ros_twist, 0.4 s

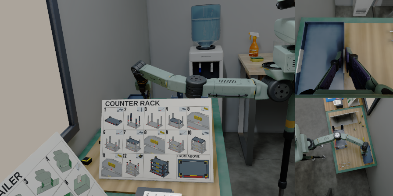R 889 -265 75, 0 -50 -86, -100 0 0, 9. Base. Camera 552 1264 627, 20 -92 -33, -98 -19 -7

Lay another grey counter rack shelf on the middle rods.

twist: {linear: {x: -0.001, y: 0.000, z: -0.033}, angular: {x: 0.00, y: 0.00, z: 0.00}}
gripper: {position: 0.010}
cmd_vel: {linear: {x: 0.000, y: 0.000}, angular: {z: 0.000}}
